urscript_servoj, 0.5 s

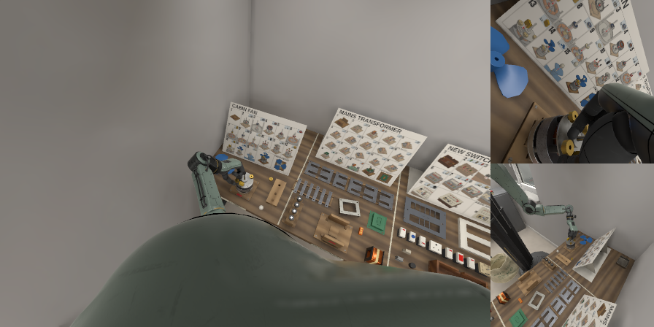R joints -3 16 72 -44 -90 53, 567 -123 107, -37 -23 -90, 53 -85 0, 14, tips 20 33 148, 21 79 150, 8 53 88, -13 48 79. Torso joints 834. Base. Head -17 57. Camera 97 -21 1001, 51 -16 -84, -30 -95 0
servoj([-0.0515, 0.2879, 1.2551, -0.7689, -1.5626, 0.9298])
rq_move(224)
set_thumb([0.020, 0.033, 0.148])
set_index([0.021, 0.079, 0.150])
set_middle([0.008, 0.053, 0.088])
set_ring([-0.013, 0.048, 0.079])
set_torso([0.834])
set_base([0.000, 0.000, 0.0000])
set_head([-0.3024, 1.0005])

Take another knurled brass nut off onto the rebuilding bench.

servoj([-0.0482, 0.3124, 1.2213, -0.7640, -1.5965, 0.9651])
rq_move(243)
set_thumb([0.020, 0.038, 0.148])
set_index([0.022, 0.073, 0.150])
set_middle([0.008, 0.053, 0.090])
set_base([0.000, 0.000, -0.0004])
